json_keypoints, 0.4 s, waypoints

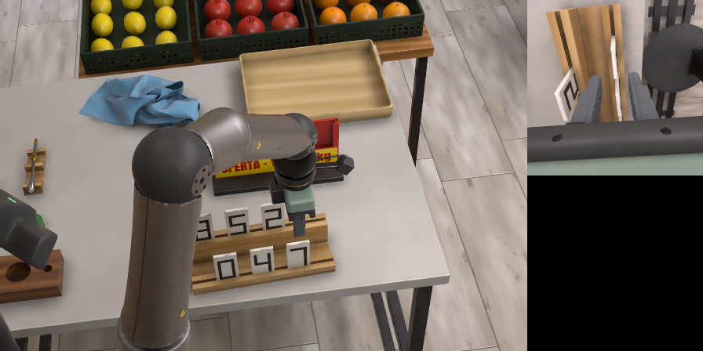R 347 -267 154, 0 0 -100, -100 -3 0, 28. Camera -630 -139 1356, 68 -5 -74, -13 -99 -6
{"arm": {"points": [346.4, -267.3, 274.0, 370.8, -266.8, 154.1, 323.0, -268.1, 153.9]}}

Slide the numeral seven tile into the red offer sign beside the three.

{"arm": {"points": [347.7, -267.7, 214.2, 372.1, -266.9, 94.3, 324.3, -268.6, 94.1]}}
